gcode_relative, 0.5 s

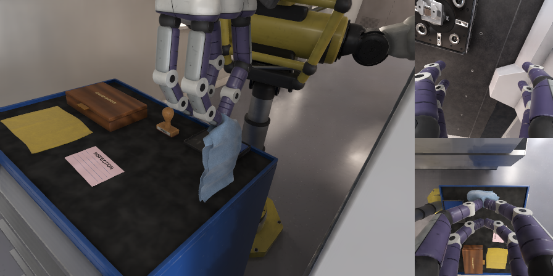R 842 46 199, 2 10 -100, 97 -24 -1, 0, tips 29 -14 232, 29 12 231, -29 9 231, -29 -10 231. L 517 867 134, 0 0 -100, 0 -100 0, 202, tips 29 117 235, 29 -117 234, -29 -117 234, -29 117 234. Camera 1250 206 417, -79 -29 -54, -40 91 10

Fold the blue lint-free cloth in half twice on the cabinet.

T1 G91 G1 X13.5 Y57.7 Z-9.6 A5.7 B-1.7 C0.1 S0.0
